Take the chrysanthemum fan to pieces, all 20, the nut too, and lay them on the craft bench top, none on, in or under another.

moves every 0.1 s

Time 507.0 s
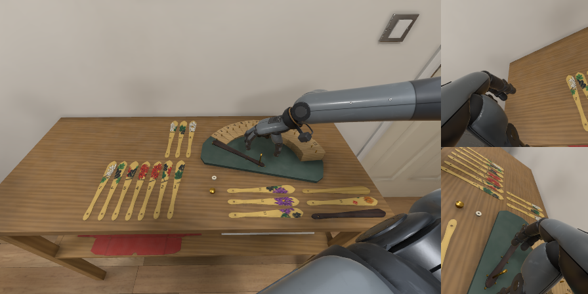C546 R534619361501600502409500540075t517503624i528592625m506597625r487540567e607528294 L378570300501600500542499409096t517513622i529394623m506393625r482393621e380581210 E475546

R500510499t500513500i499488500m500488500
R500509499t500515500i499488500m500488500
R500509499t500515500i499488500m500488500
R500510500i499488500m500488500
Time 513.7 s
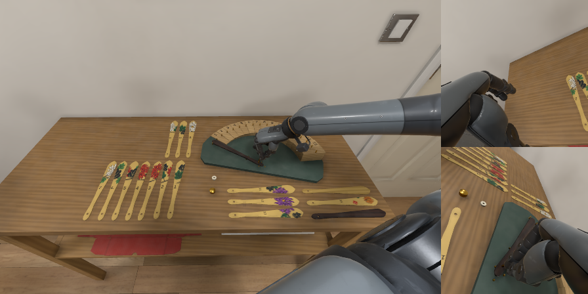C546 R536628361501600502409500540000t516544623i524548624m506548623r487541561e609535295 L378570300501600500542499409096t517513622i529394623m506393625r482393621e380581210 E475546

Rt502505498i500500499m500499500
Rt502503499i500501500m500500501r500500499
Rt502506498i500499499m500499499
Rt502506498i500500499m500499499
Rt502505498
Rt502507498i500499499m500499500r500500499
Ri500499499m500498500
Ri500499499m500498499r500501499
Rt502503499i500501500m500500499
Rt502502499i500502500m500501500r500500501
Rt502504499i500501500m500500501r500499502
Rt502507498i500499499m500498500
Ri500499499m500498499r500500499
Rt501502500i500501500m500501500r500501500
Ri500502500r500500501
Rt502501499r500499503
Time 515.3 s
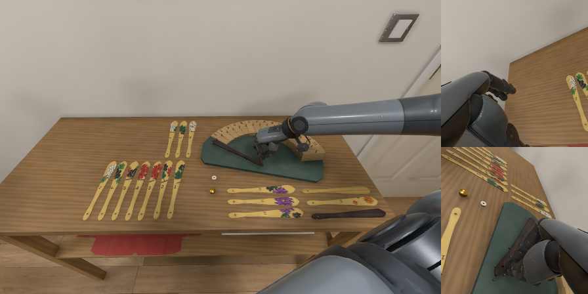C546 R536628361501600502409500540000t515543623i524547624m506549624r487541561e609535295 L378570300501600500542499409096t517513622i529394623m506393625r482393621e380581210 E475546

Rt501500500i500503501m500501501r500499503
Rt501501499i500502500m500501500r500500503
Rt502506498i500500499m500498499r500500501
Rt502505498i500500499m500498499r500500499
Rt502508498i500499499m500497499r500500497
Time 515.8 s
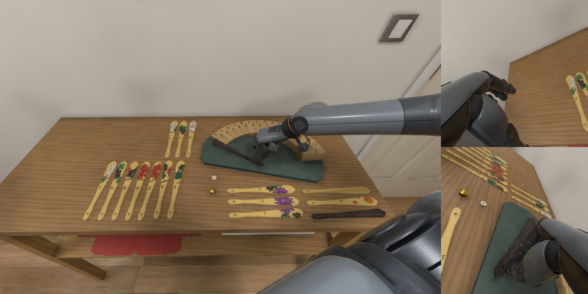C546 R536628361501600502409500540000t516543623i524547624m506549624r487541564e609535295 L378570300501600500542499409096t517513622i529394623m506393625r482393621e380581210 E475546

Ri500499499m500498499
Rt502506498i500500499r500500497
Rt502501499i500502500m500501500r500500499
Ri500502500r500500501
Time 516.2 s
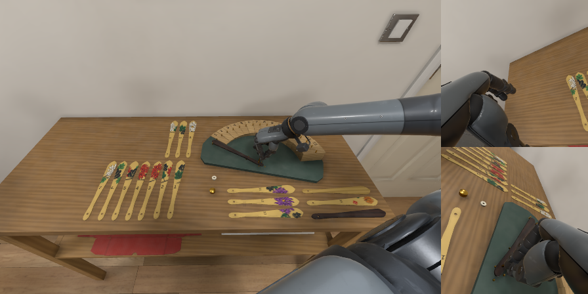C546 R536628361501600502409500540000t516542623i523547624m506549624r487541561e609535295 L378570300501600500542499409096t517513622i529394623m506393625r482393621e380581210 E475546

Rt502506498i500500499m500499499r500500502
Rt502512496i500498498m500496498r500501500
Rt503512496i500497498r500501498
Rt503509497i500499499r500500497
Rt503507498i500500499m500498499r500500498
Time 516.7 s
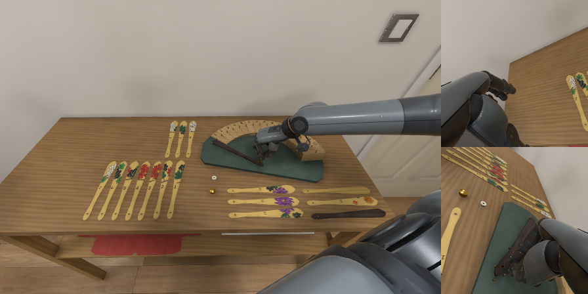C546 R536628361501600502409500540000t515543623i523547624m506549623r487541560e609535295 L378570300501600500542499409096t517513622i529394623m506393625r482393621e380581210 E475546

hold
Rt502506498
Rt502505499i500501500m500499500
Ri500501500r500500501
Rt502505499
Rt502501500i500503501m500501500r500500502
Rt502499500r500499503
Rm500501500r500499504
Rt501502499i500501500m500499500
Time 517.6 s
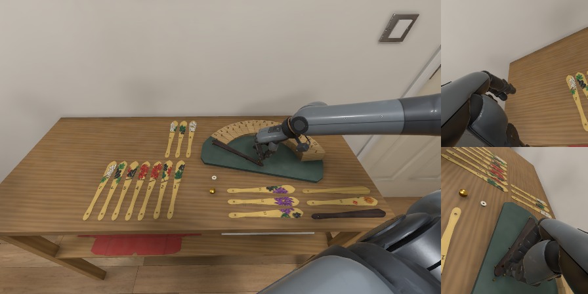C546 R536628361501600502409500540000t516542623i524548624m506550624r487540563e609535295 L378570300501600500542499409096t517513622i529394623m506393625r482393621e380581210 E475546

Rt502506498i500500499m500498499r500500501
Rt502507498i500499499m500497499r500500498
Ri500500499m500498499
Rr500501498
Rt502504499i500501500m500500499
hold
Rm500499500r500500501
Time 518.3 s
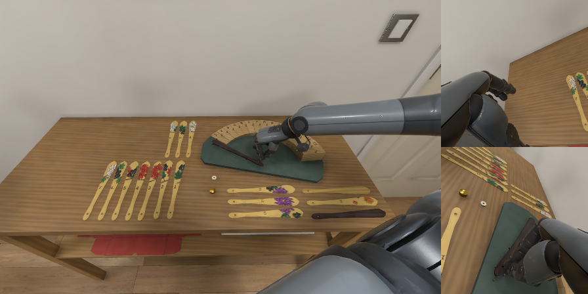C546 R536628361501600502409500540000t515542623i523547624m506550624r487541562e609535295 L378570300501600500542499409096t517513622i529394623m506393625r482393621e380581210 E475546

Rt502506498i500500499m500498499
R501500499i500501499m500498499r500500499
Rt502504499i500501500r500500499
R502501499t502505499
R502501499
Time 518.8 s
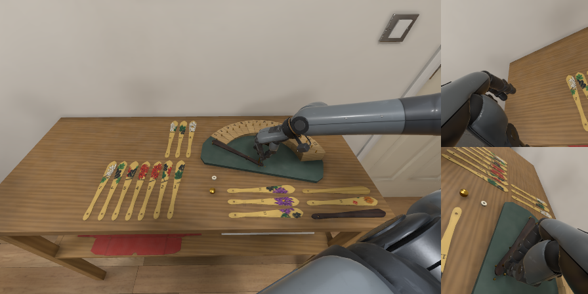C546 R536628361501600502409500540000t515542623i523547624m506549623r487541562e609534295 L378570300501600500542499409096t517513622i529394623m506393625r482393621e380581210 E475546

R502501499t502504499m500499500r500500501
R501502500t502502499i500503500m500501500
Rt502501499r500499502
Rt502503499i500502500m500499500r500499502
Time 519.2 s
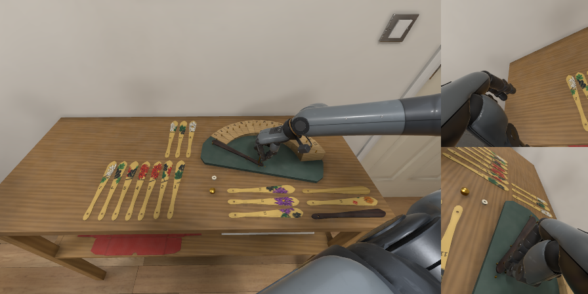C546 R537628361501600502409500540000t515542623i524547624m506550624r487541563e609535295 L378570300501600500542499409096t517513622i529394623m506393625r482393621e380581210 E475546

Rt502509497i500499499m500496499r500500501
Rt502510497i500498499m500496498r500501498
Rt502506498i500500499m500498499r500500497
R499500500t501496500i500503501m500499499r500500498
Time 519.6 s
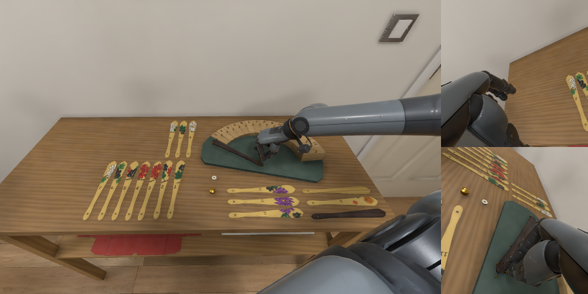C546 R537628361501600502409500540000t515543623i523547624m506549624r487541562e609535295 L378570300501600500542499409096t517513622i529394623m506393625r482393621e380581210 E475546

Rt501495500
Rt500494500
Rt499492501i500503501
Rt499491501
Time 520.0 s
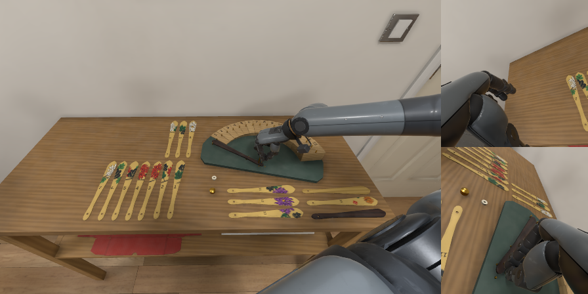C546 R537628361501600502409500540000t515536623i523547624m506548623r487541561e609535295 L378570300501600499542499409096t517513622i529394623m506393625r482393621e380581210 E475546

Rt499491501i500503501
Rt499491500i500503501
Rt498491500i500503501
Rt498491500i500503501
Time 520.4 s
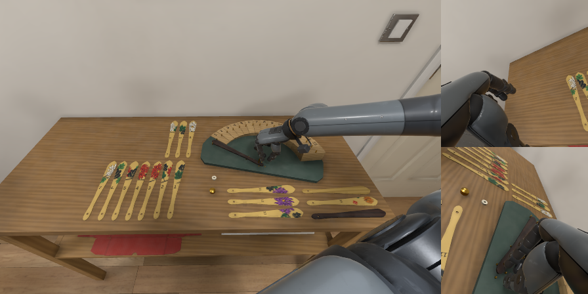C546 R537628361501600502409500540008t513525624i524549625m506548623r487541561e609535295 L378570300501600500542499409096t517513622i529394623m506393625r482393621e380581210 E475546

Ri500503501
Ri500503501
Ri500503501
Ri500503501
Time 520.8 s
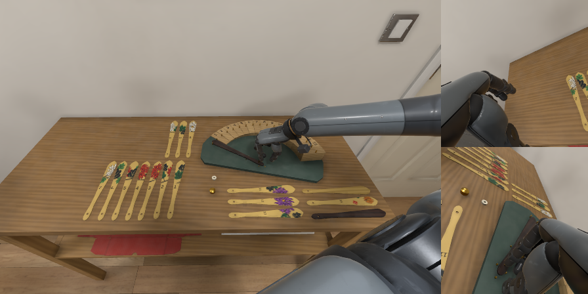C546 R537628361501600502409500540016t512519624i524553626m506548623r487541561e609535295 L378570300501600500542499409096t517513622i529394623m506393625r482393621e380581210 E475546

Ri500503501m500498498
Ri500503501m500494496
hold
Rm500497499
Rm500501501
Ri500501501m500502502
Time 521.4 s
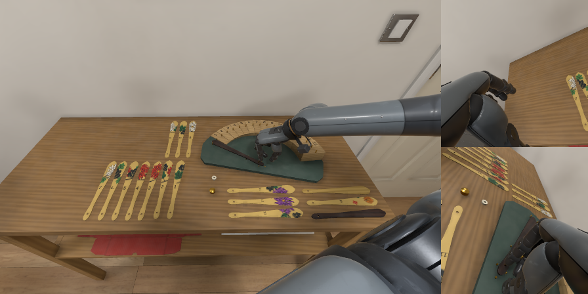C546 R537628361501600502409500540014t512519624i524554626m506544620r487541561e609535295 L378570300501600500542499409096t517513622i529394623m506393625r482393621e380581210 E475546

Ri500501500m500502501
Ri500501500m500502501
Ri500499500
hold
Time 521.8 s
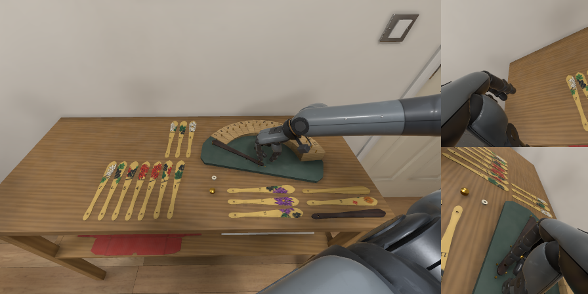C546 R537628361501600502409500540015t512519624i524554626m506546622r487541561e609535295 L378570300501600500542499409096t517513622i529394623m506393625r482393621e380581210 E475546

Ri500498500
hold
Rm500501501
R501500499t500501499
R500500498
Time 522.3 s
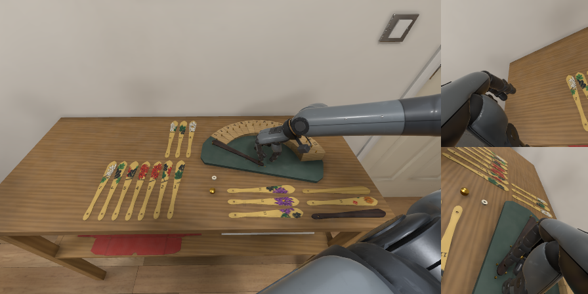C546 R537628361501600502409500540014t512519624i524553626m506547622r487541561e609535295 L378570300501600499542499409096t517513622i529394623m506393625r482393621e380581210 E475546

R500500497
R500502498i500499500
hold
hold
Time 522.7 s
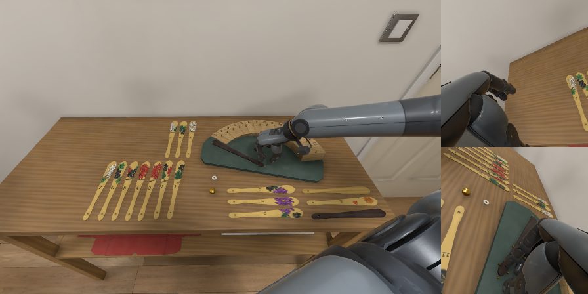C546 R537629360501600502409500540014t512520623i524552626m506547623r487541561e609534295 L378570300501600500542499409096t517513622i529394623m506393625r482393621e380581210 E475546

hold
Ri500504501m500496495
Rm500493493
Ri500503501m500495495
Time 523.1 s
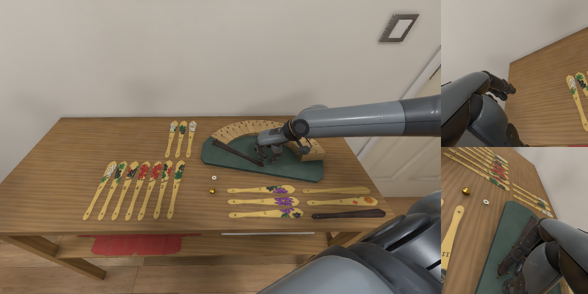C546 R537629360501600502409500540012t512520623i524553626m506543618r487541561e609534295 L378570300501600500542499409096t517513622i529394623m506393625r482393621e380581210 E475546

Ri500501500m500499500
Ri500499500m500503503
Ri500498499m500504503
hold
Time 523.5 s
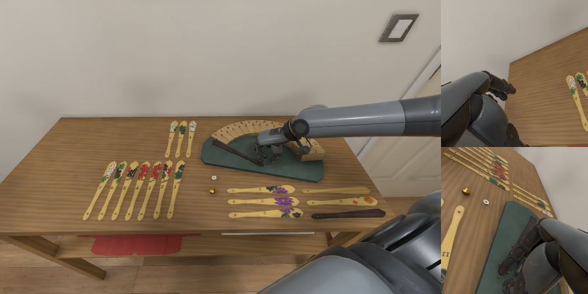C546 R537629360501600502409500540012t512520623i524552625m506544619r487541561e609534295 L378570300501600500542499409096t517513622i529394623m506393625r482393621e380581210 E475546

Ri500498500
hold
hold
R499499500m500500499
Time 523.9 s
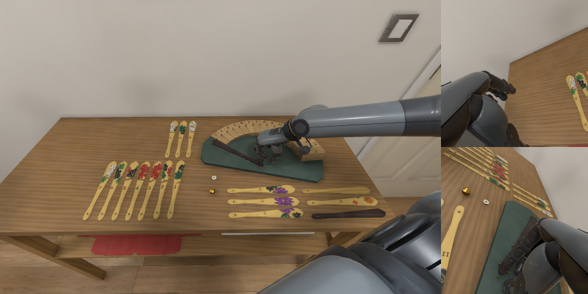C546 R537629360501600502409500540012t512520623i524551625m506545620r487541561e609534295 L378570300501600500542499409096t517513622i529394623m506393625r482393621e380581210 E475546

R500498500
R500496500i500499499
R500494500i500504501m500494495
R500493500
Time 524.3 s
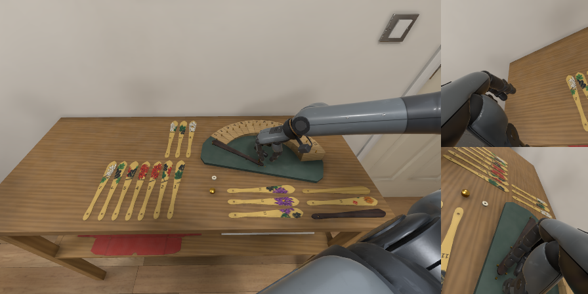C546 R537627360501600502409500540011t512520623i524552625m506542616r487541561e608533294 L378570300501600499542499409096t517513622i529394623m506393625r482393621e380581210 E475546

R500493500i500503501
R499493500i500501500m500498497
R500492500i500501500m500498497
R501492499
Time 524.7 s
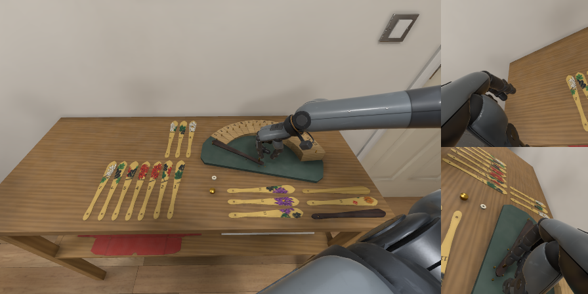C546 R537624360501600502409500540010t512520623i524554626m506538612r487541561e607530294 L378570300501600499542499409096t517513622i529394623m506393625r482393621e380581210 E475546

R500493499
R500494500
R500496500
R500498500
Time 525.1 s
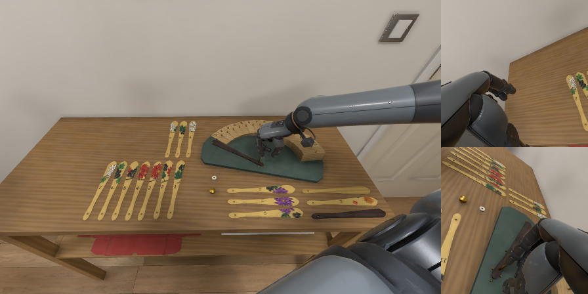C546 R537622360501600502409500540010t512520623i524555626m506538612r487541561e607527293 L378570300501600500542499409096t517513622i529394623m506393625r482393621e380581210 E475546

R500499500
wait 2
R500499500
R500497500
R500494500
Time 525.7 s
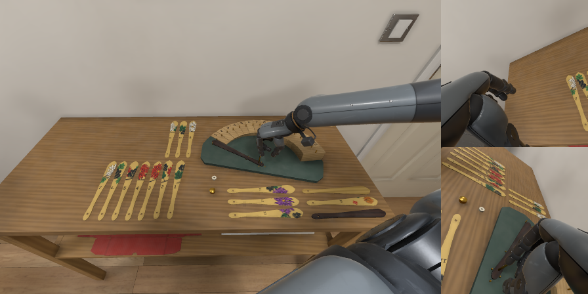C546 R537621360501600502409500540010t512520623i524555626m506538612r487541561e606527293 L378570300501600499542499409096t517513622i529394623m506393625r482393621e380581210 E475546

R498492500500498500500
R496492502500494500500
R493494505500490500500
R491496507500487501500
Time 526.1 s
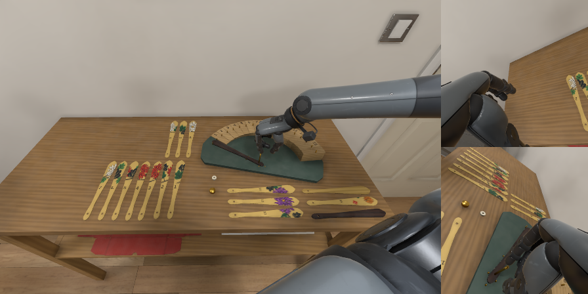C546 R535618361501600502405500533010t512520623i524555626m506538612r487541561e607529294 L378570300501600500542499409096t517513622i529394623m506393625r482393621e380581211 E475546

R489498508500485501500
R488498508499483500500
R488499508499482500500
R488499508500483500500
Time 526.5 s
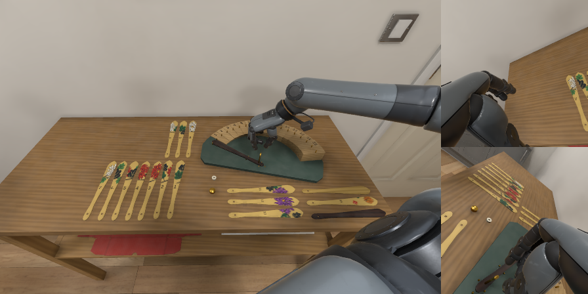C546 R530617364500600501400500508010t512520623i524555626m506538612r487541561e608545300 L378570300501600500542499409096t517513622i529394623m506393625r482393621e380581210 E475546

R489500508500483500500
R489501508500483500500
R489502507500483500500e485522518
R490503507500483500500
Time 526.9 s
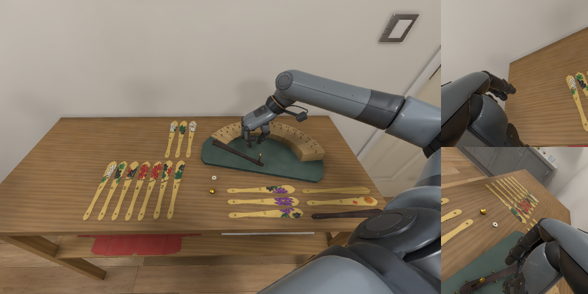C546 R526618367499600501402499482010t512520623i524555626m506538612r487541561e603558307 L378570300501600500542499409096t517513622i529394623m506393625r482393621e380581210 E475546

R490504506500483501500
R490505506500483501500
R490504507500483500500
R491505506500482500500
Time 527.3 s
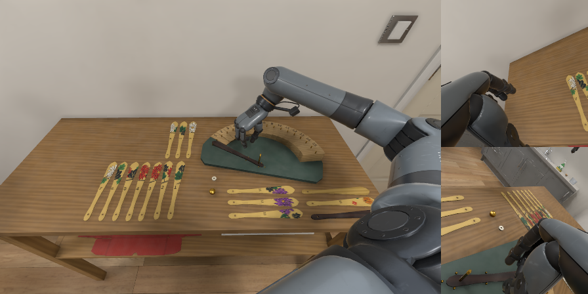C546 R522620370498600501410498457010t512520623i524555626m506538612r487541561e594566315 L378571300501600500542499409096t517513622i529394623m506393625r482393621e380581210 E475546

R490505506500482500500
R491504506500485500500
R493503505500488500500
R495503503500491500500
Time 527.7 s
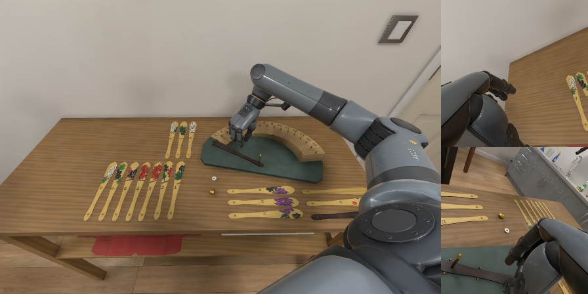C546 R519622373497600500422498437010t512520623i524555626m506538612r487541561e584570321 L378571300501600500542499409096t517513622i529394623m506393625r482393621e380581210 E475546

R497501502500494500500
hold
hold
hold
Rt500499501i500503501
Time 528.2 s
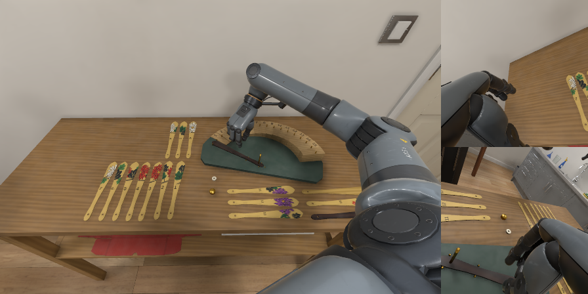C546 R518623373497600500426498433010t512520623i524555626m506538612r487541561e582571322 L378571300501600500542499409096t517513622i529394623m506393625r482393621e380581210 E475546

Rt501492502i501515503m500499497
Rt503483502i503531502m500498481r500500502
Rt504473499i504541498m500501473r500499504
Rt504479498m500506473r500499505
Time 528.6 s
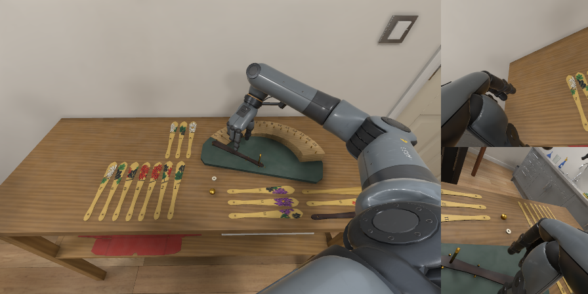C546 R518623373497600500426498433041t515502625i527583629m506536592r487540563e582571322 L378571300501600499542499409096t517513622i529394623m506393625r482393621e380581210 E475546

R499500500t502486497i502519496
Rt501493498i501510497
Rm500502497
Rm500502497
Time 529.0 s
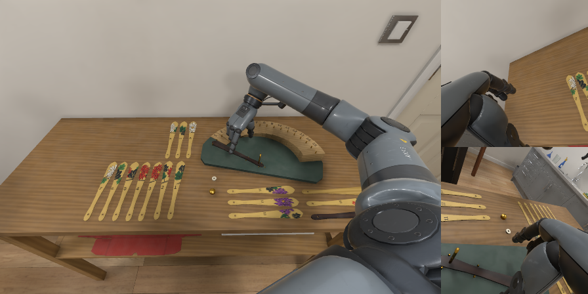C546 R518623373497600500426498433068t517488622i529603624m506542577r487540566e582571322 L378571300501600500542499409096t517513622i529394623m506393625r482393621e380581210 E475546

hold
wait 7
R501500499
hold
hold
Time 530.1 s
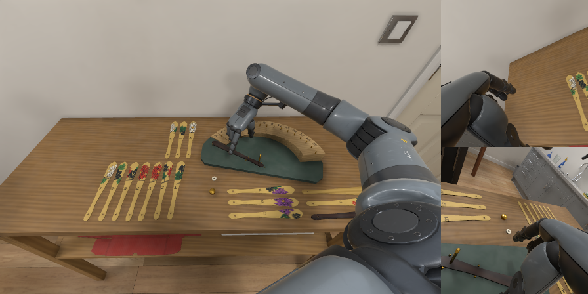C546 R518623373497600500426498433070t517487622i529605624m506544575r487540566e582571322 L378571300501600500542499409096t517513622i529394623m506393625r482393621e380581210 E475546

R500500500
hold
hold
hold
R500500500
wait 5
R500501500t500509502i500496501
R500503500t500515501i499491501
R499506500t500516497i499489500
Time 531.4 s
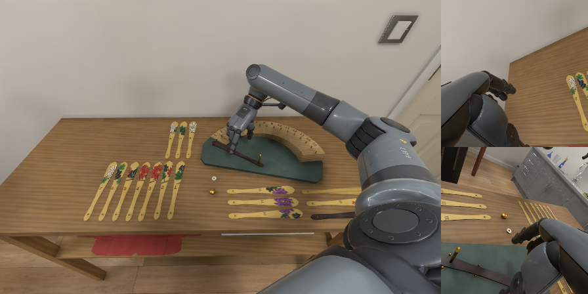C546 R518624373497600500426498433055t517499624i528597626m506544575r487540566e582571322 L378571300501600500542499409096t517513622i529394623m506393625r482393621e380581210 E475546

R499507500t500512493i499490499
R499507500t500511487i499491493
R500507500t500512487i499488486
R501507500t500511491i499489485
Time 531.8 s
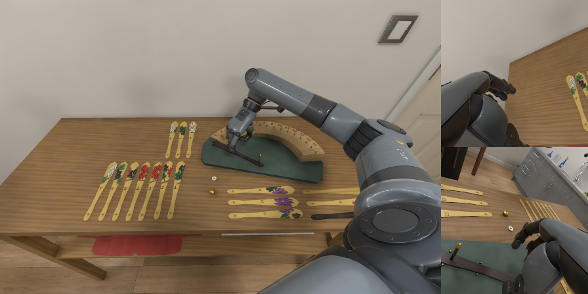C546 R517627373497600500426498433030t517515610i527581615m506544575r487540566e581572322 L378571300501600500542499409096t517513622i529394623m506393625r482393621e380581210 E475546

R500507500t500510496i499490491
R500507500t500510499i499489497
R500507500t500504500i499489500
R500507500i499495500
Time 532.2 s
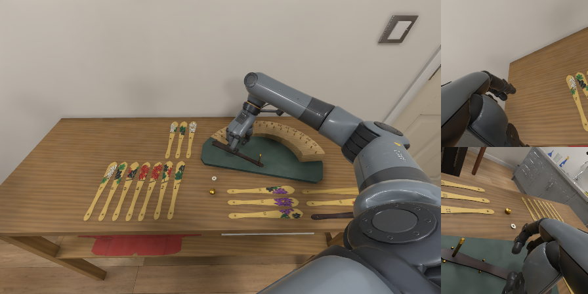C546 R517630373497600500426498433015t517524608i526568609m506544575r487540566e581574322 L378571300501600500542499409096t517513622i529394623m506393625r482393621e380581210 E475546

R499507500i500496500
R499507500
R499507500t500502500
R500508500t500500499
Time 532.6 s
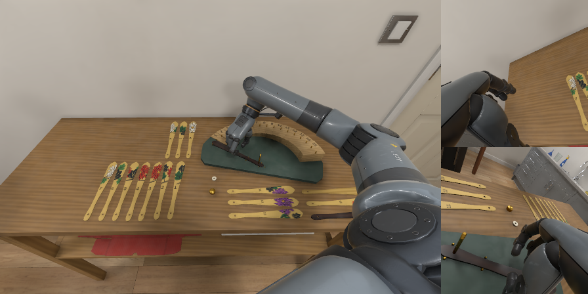C546 R517633374497600500426498433013t517525608i526565609m506544575r487540566e580575322 L378571300501600500542499409096t517513622i529394623m506393625r482393621e380581210 E475546

R500507500t501504499i500496498m500500499r500500499
R500506500t500502500i500500499m500500501r500501500
R500506500t500502500i500498499m500501500
R500507500i500502501m500500501r500500501
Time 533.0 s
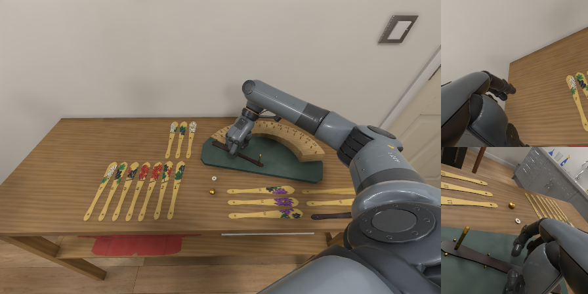C546 R517636374497600500426498433010t518527607i525563608m506544575r487541566e579576322 L378571300501600500542499409096t517513622i529394623m506393625r482393621e380581210 E475546

R500507500t500501500
R500506500
R500504500
hold
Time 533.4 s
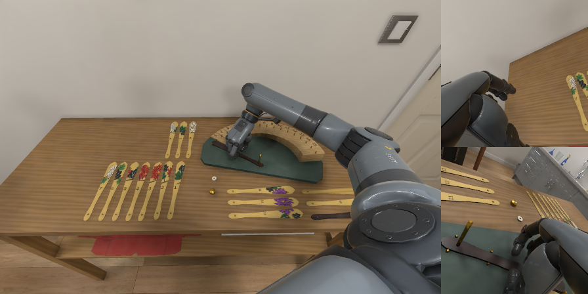C546 R517639374497600500426498433010t518528607i526565609m506544575r487540567e578577322 L378571300501600500542499409096t517513622i529394623m506393625r482393621e380581210 E475546

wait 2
R500501500
R501502500
R501503500
R500504500
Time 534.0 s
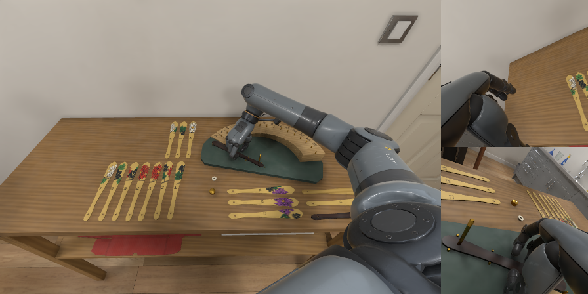C546 R517639374497600500426498433010t518528607i526565609m506544575r487540567e578578322 L378571300501600500542499409096t517513622i529394623m506393625r482393621e380581210 E475546

hold
R499502500
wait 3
Rt499499501
Rt500502501i500497500
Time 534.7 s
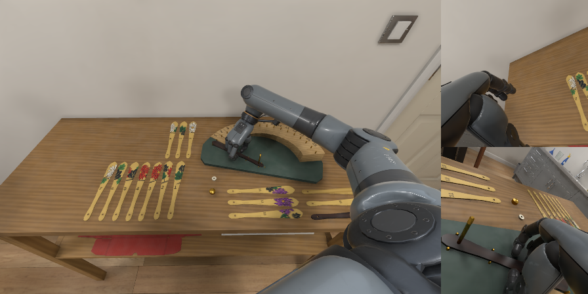C546 R517640374497600500426498433010t518528607i526565609m506544575r487540567e578578322 L378571300501600500542499409096t517513622i529394623m506393625r482393621e380581210 E475546

Rt500504500i500495500
hold
Ri500495500
Ri500495500
Rt500498500i500499499m500500499r500500499
Rt500501499i500497498m500500497r500500497
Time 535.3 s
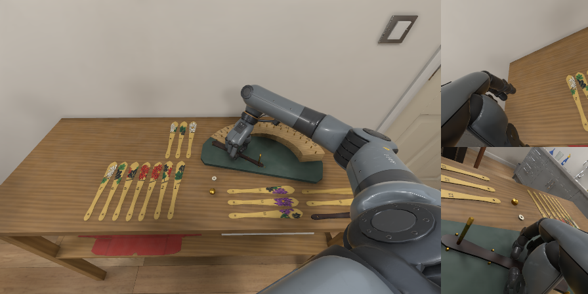C546 R517640374497600500426498433005t518530607i525559609m506544575r487540567e578578322 L378571300501600500542499409096t517513622i529394623m506393625r482393621e380581210 E475546

Ri500498498
R501501500t500504499i500496498m500500497r500500497
Rm500500497r500500497
Ri500496499m500500497r500500497
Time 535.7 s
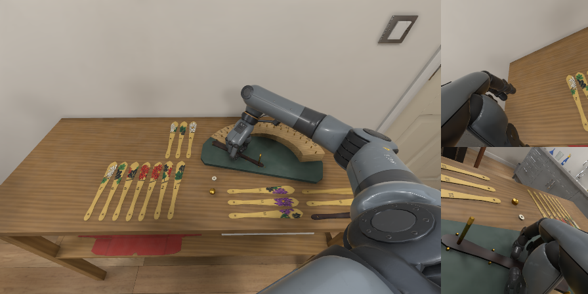C546 R517640374497600500426498433004t517531607i525559609m506544571r487540562e578578322 L378571300501600500542499409096t517513622i529394623m506393625r482393621e380581210 E475546

Rm500500497r500500497
Rm500500497r500500497
Rm500500497r500501498
R501500500500500499500m500500497
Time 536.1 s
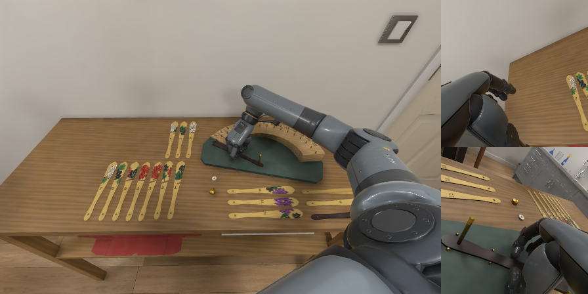C546 R517640374497600500426498433004t517531607i525559609m506544567r487541559e578578322 L378571300501600500542499409096t517513622i529394623m506393625r482393621e380581210 E475546

R501499500501500499500
R501498500i500496498m500501499r500501499
R501496500501500499500
R500494500501500499500t501501500i500497498
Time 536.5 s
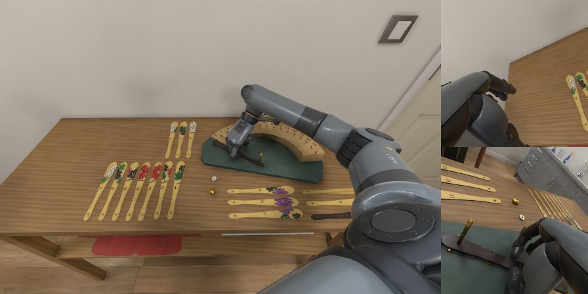C546 R517639373499600501426500433004t517531607i525559609m506545565r487542558e579578321 L378571300501600500542499409096t517513622i529394623m506393625r482393621e380581210 E475546

R500493500m500500502r500500501
R499494500r500500502
R499495500t501502499
R499495500m500500501
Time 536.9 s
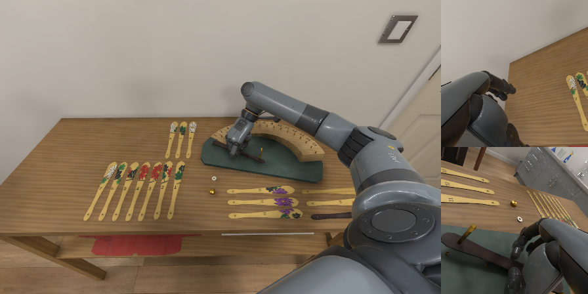C546 R517637373499600501426500433005t517531608i525559609m506545567r487542560e579577321 L378571300501600500542499409096t517513622i529394623m506393625r482393621e380581210 E475546

R500495500
R500495500t501503499i500497499
hold
R500498500
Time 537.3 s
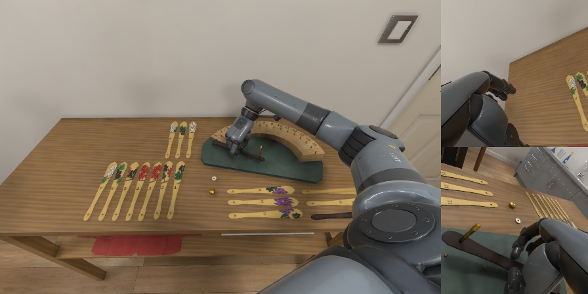C546 R517635374499600501426500433005t517531608i525558609m506545568r487542560e580576322 L378571300501600500542499409096t517513622i529394623m506393625r482393621e380581210 E475546

hold
Rt501504499
hold
Rt501504498m500500499
